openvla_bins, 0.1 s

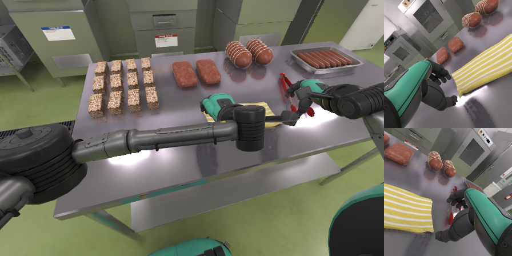R 320 -73 526, -5 38 92, 15 -91 39, 77, tips 15 1 124, 21 92 126, 4 92 125, -13 93 122, -28 94 107. L 78 -27 493, -9 37 93, 15 92 -35, 42, tips 15 -18 124, 21 -75 126, 4 -75 126, -13 -75 121, -27 -78 110. Camera 426, 4 -64 -76

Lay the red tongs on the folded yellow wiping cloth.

131 122 129 125 135 141 203 128 128 128 128 128 128 128 128 128 128 128 128 128 128 129 126 126 123 126 128 128 111 128 128 128 128 128 128 128 128 128 128 128 128 128 128 128
